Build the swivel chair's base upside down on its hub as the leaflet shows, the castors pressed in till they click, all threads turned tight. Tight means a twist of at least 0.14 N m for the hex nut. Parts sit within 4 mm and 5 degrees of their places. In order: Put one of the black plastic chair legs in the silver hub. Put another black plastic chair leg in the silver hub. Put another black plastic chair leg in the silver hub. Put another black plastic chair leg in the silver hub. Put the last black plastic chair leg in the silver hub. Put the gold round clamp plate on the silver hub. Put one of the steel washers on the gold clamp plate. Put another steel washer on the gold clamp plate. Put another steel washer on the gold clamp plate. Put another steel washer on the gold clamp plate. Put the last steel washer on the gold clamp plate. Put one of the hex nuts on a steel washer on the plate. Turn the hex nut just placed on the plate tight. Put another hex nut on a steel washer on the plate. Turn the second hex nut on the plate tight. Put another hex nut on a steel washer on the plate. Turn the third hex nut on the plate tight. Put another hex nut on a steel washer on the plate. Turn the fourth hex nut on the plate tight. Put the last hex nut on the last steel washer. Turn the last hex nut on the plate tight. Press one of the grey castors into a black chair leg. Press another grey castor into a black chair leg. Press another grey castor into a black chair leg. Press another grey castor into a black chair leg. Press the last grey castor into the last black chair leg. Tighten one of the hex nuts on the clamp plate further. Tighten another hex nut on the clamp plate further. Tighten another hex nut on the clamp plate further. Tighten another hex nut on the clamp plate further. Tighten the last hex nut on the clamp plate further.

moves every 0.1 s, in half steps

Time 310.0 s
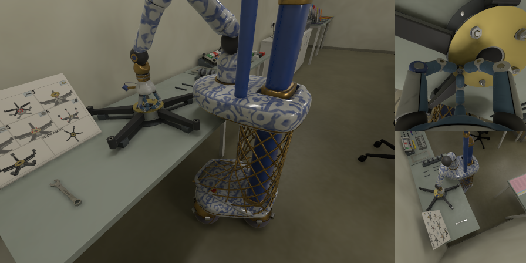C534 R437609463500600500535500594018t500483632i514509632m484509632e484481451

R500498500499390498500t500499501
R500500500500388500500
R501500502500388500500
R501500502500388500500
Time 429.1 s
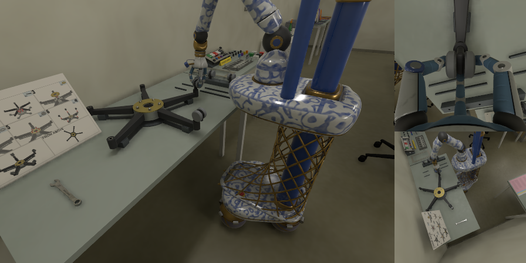C534 R498602526494600494486505599034t500469644i527516645m489507644e531472492

R500522500
R500524500i456474466m537478460
R502530499
hold
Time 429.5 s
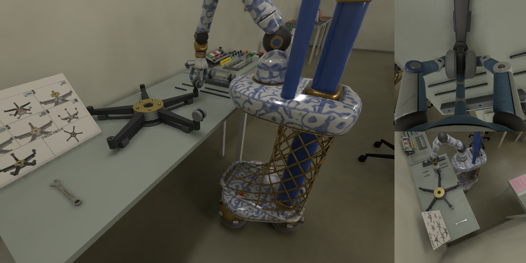C534 R498603526493600494486505599031t500470644i526518644m492505641e531473494

R496524498i458473467m534480466
hold
hold
R496514498
R495506496e489506488
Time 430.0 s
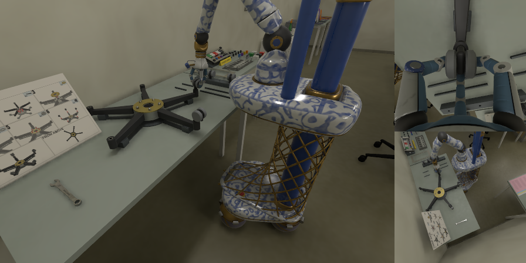C534 R499603526493600494485505599031t500470644i525518644m492505640e531473494

R496498498
R496492498
R496492498
hold
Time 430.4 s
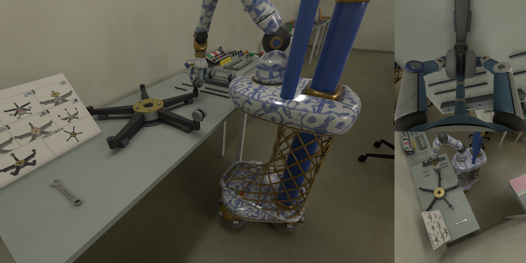C534 R498602526494600494485505599031t500470644i525518645m492505641e530473492

hold
R496498498t500519493i476484488m519488486
Rt500501500i499500500m501500500
R496500498t500499500i501500500m499500500
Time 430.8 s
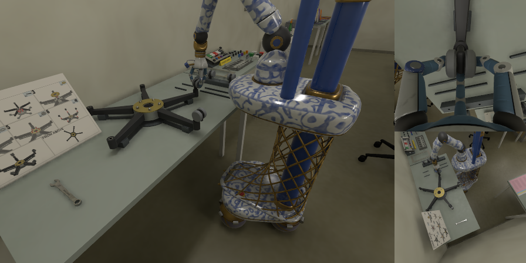C534 R498602526495600495485505599033t500468645i526519645m491506642e530473492

R496498498500500500500t500499500i501500500m499500500
R494492495502500499500t500499499i501500499m500500499
R489486491505502497500t500498500i501500500m499501500
R487482489505502494500t500490501i508503501m487507502
